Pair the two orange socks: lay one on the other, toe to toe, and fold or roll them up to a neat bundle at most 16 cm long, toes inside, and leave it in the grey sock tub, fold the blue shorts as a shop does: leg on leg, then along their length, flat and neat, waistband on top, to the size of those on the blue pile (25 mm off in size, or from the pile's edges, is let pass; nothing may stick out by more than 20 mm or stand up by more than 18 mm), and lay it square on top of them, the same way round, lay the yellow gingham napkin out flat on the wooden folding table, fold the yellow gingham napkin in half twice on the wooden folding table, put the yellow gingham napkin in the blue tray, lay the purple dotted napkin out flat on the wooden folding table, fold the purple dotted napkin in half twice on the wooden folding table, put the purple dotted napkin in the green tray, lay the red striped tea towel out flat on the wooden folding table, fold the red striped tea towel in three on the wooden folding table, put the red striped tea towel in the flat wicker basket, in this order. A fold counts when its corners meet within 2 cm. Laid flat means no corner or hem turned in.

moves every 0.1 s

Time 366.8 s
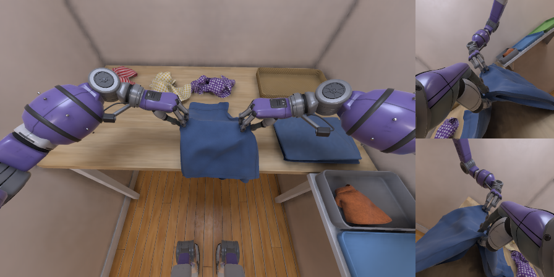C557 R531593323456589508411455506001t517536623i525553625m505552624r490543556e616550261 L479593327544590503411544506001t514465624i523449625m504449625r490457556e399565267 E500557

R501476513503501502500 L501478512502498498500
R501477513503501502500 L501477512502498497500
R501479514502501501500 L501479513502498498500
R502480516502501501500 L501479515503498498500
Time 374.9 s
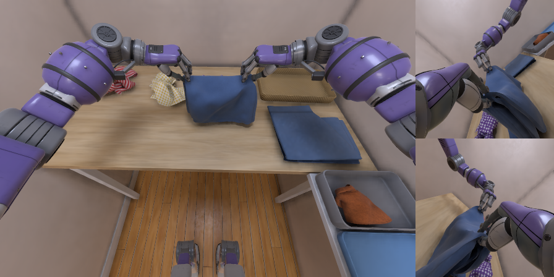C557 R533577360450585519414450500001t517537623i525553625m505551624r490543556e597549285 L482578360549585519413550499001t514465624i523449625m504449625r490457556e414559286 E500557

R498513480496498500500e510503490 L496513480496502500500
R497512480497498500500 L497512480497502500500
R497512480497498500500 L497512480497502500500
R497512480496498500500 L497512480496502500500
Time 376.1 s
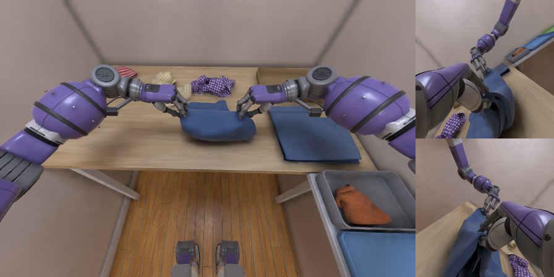C557 R530594333450587501413450500001t517537623i525553625m505551624r490543556e606556272 L479594334550587502413550499001t514465624i523449625m504449625r490457556e403567271 E500557

R498513480496497500500 L498513480496502500500
R498513480496498500500e505501492 L498513480496502500500
R498512481497498500500e505500493 L498512481496502500500
R498512481497498500500 L498513481496503500500
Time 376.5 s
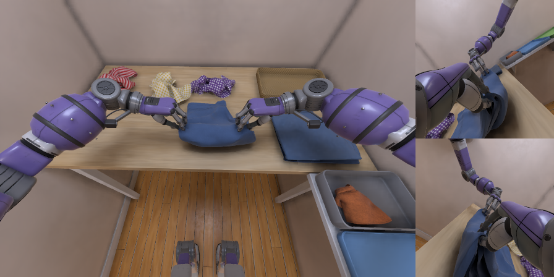C557 R529600324450587495413450499001t517537623i525553625m505551624r490543556e608556268 L478600325550587495413550499001t514465624i523449625m504449625r490457556e400568266 E500557

R498513481496498500500 L498513481497503500500
R498513481496498500500 L497513480497502500500
R498513480496498500500 L497512480496502500500
R498512480497498500500 L497512480496502500500
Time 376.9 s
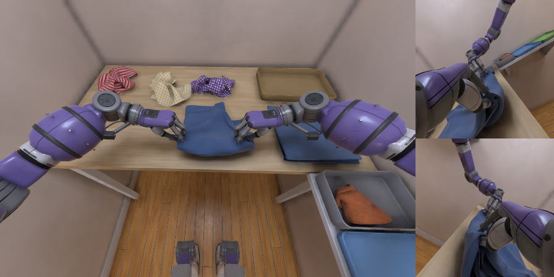C557 R528605316450586489413450500001t516537623i525553625m505551624r490543556e610558265 L477605316550586489413550499001t514465624i523449625m504449625r490457556e398570261 E500557

R497513480497498500500 L498512479496502500500
R497512480496498500500 L498512480496502500500
R497512480496498500500 L497512480497502500500
R497512480496498500500i496489496e502501495 L497512480497502500500
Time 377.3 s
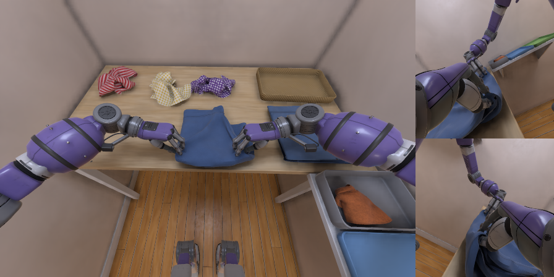C557 R527611307451585483413450500000t516537623i525553625m505551624r490543556e611560262 L476610307549586484413550499001t514465624i523449625m504449625r490457556e396571256 E500557

R497512481497498500500 L497512481496502500500
R498509484498498500500 L498510484497502500500
R498507488498498500500t501520492i497488495m500491496 L499507489498502500500
R499503494 L499504494
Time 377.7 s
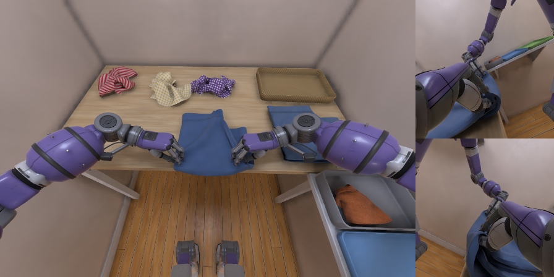C557 R526614301451585479413450499000t516537623i523553626m504551624r490543556e611561260 L475614301549585480413550500001t514465624i523449625m504449625r490457556e395572252 E500557

hold
R500500500
Rt502521492
hold
R501502498 L500502497500500501500e497496500
R501504495500500498500 L499504495500500502500
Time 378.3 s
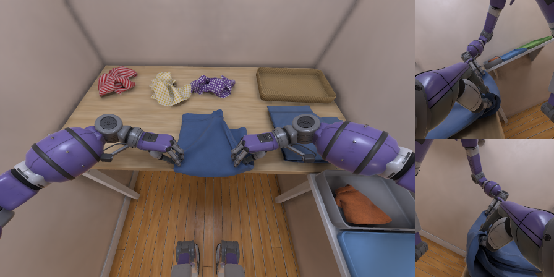C557 R526615300452585479413450499000t516537623i523553626m504551624r490543556e611561260 L475615300548585479413549500001t514465624i523449625m504449625r490457556e395571252 E500557

R501504494 L499504494500499502500
R501504494500500498500 L499504494500500502500
hold
L500501499500500501500
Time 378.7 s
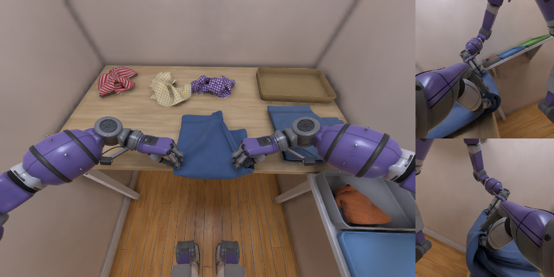C557 R527616298454586479412453499000t516537624i523553626m504551624r490543556e612561259 L474616298546586480412547500001t514465624i523449625m504449625r490457556e393570251 E500557

L500500500
hold
L499500500
R503500500500501499500t501512495i499495497m501499498r500499502 L497500500t502486495i500504498m502503497r500501502
R506500500t500495500i501510500m502513501r500499505 L494500500500500501500t501503499i501489500m502488500r500501505
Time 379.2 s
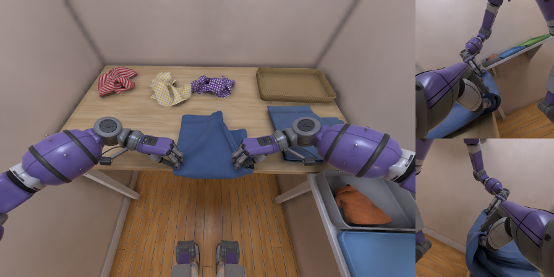C557 R527616298454586479412453500000t516537623i523554626m505551624r490543556e612560258 L474616298546586480412547500001t514465624i523449625m505449625r490457556e393570251 E500557

R507500499500500499500t499484501i500518500m502522501r501497507 L493500500t501515500i500482500m502478500r500503507
R506500499t499481502i500519500m501521501r500498507 L493499500500500501500t500518501i500479500m500479500r500502507
R506499500500500499500t499487501r500499505 L493499500500500501500r500501505
R507499501500500498500i500505500m500504500 L493500500500500502500t500505501i500494500m500496501
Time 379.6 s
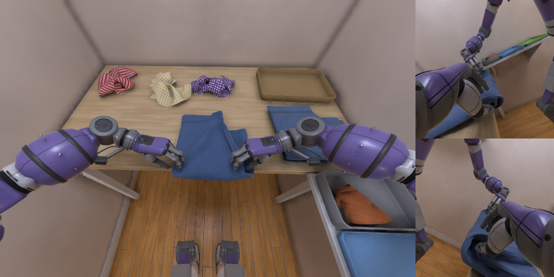C557 R530616298455587479411454500038t515520625i524574625m506574625r490540565e613559257 L471616298544587480411545500039t515480624i524427625m506426625r490460565e392569250 E500557

R507500500i500501500 L494500500t500501500i500499500
R506500500500500499500m500499500 L494500500m500501500
R504500500 L496500500
hold
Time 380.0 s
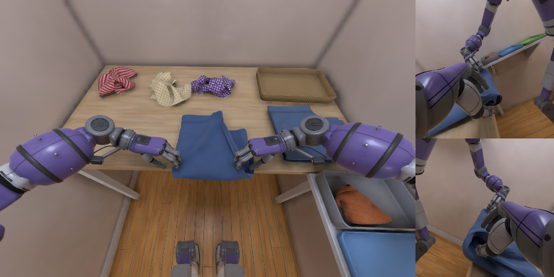C557 R532616298457588479410456500041t515519625i524575625m506574625r490540566e614558257 L468616298543588480410544499040t515481624i524426625m506426625r490460566e391568250 E500557

hold
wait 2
R503497500501500499500 L497497500501499501500
R507494499502501498500 L493494500502499502500
R511490499504502498500 L489491500504499503500
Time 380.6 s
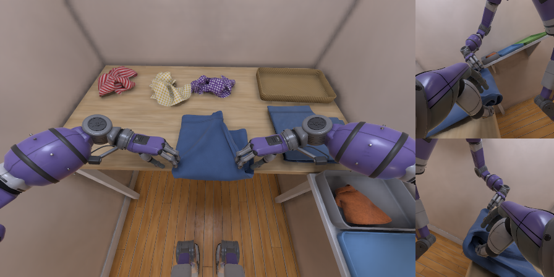C557 R534615298458589481410457500040t515519625i524575625m506574625r490540566e615557256 L467615298542589481410543499040t515481624i524426625m506426625r490460566e390566249 E500557

R513487498505502497500 L487488499505498503500
R511484498505502497500 L488484499505497503500
R509482499505502496500 L491482499505498503500
R506481499505502496500 L494481499505498504500
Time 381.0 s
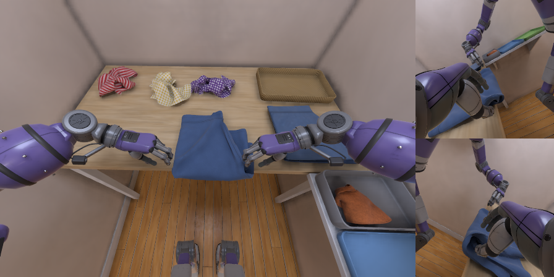C557 R539609298462592489408462499040t515519625i524575625m506574625r490540566e620550251 L462609298538592490408538500040t515481624i524426625m506426625r490460566e385560245 E500557

R505480500505502496500 L495480499505498504500
R504480499505502497500 L495479499505498504500
R504480499505502497500 L496480499505498504500
R504484499504501497500 L497484500504499503500
